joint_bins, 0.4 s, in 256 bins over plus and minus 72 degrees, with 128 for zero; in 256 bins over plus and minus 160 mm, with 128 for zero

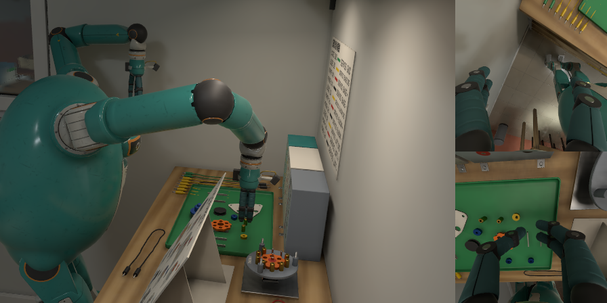R joints 115 70 -115 107 -75 61 -13, 456 -248 100, 0 1 -100, -43 -90 0, 16, tips 0 -17 145, 12 16 146, -12 16 146. L joints 85 123 -49 132 -55 96 -53, 253 375 299, 0 0 -100, 0 -100 0, 126, tips 0 75 145, 12 -74 147, -12 -74 147. Torso joints 469. Base. Camera -51 -1385 691, 34 89 -31, 94 -34 7

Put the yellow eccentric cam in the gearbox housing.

118 116 128 122 122 118 135 32 128 128 128 128 128 128 128 128 128 128 128 128 128 128 128 128 255 128 128 128 128 128 128 128 128 128 128 128 128 128
